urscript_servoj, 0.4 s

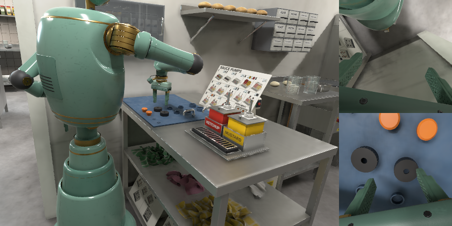R joints 77 29 -93 105 103 -100 100, 415 -98 909, 0 0 -100, -15 99 0, 71. L joints -50 -6 7 124 25 -80 45, 70 263 711, 1 2 -100, -53 85 1, 110. Torso joints 371. Base. Camera -521 -974 1271, 72 62 -32, 66 -75 5
servoj([1.3497, 0.5136, -1.6158, 1.8364, 1.7920, -1.7494, 1.7393]) # right
rq_move(91) # right
servoj([-0.8735, -0.1054, 0.1267, 2.1688, 0.4318, -1.4021, 0.7838]) # left
rq_move(0) # left
set_torso([0.371])
set_base([0.000, 0.000, 0.0000])

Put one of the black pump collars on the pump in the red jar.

servoj([1.3405, 0.4370, -1.6215, 1.7771, 1.7794, -1.7447, 1.7318]) # right
rq_move(82) # right
servoj([-0.8735, -0.1047, 0.1271, 2.1683, 0.4331, -1.4013, 0.7833]) # left
set_base([0.000, 0.000, 0.0006])
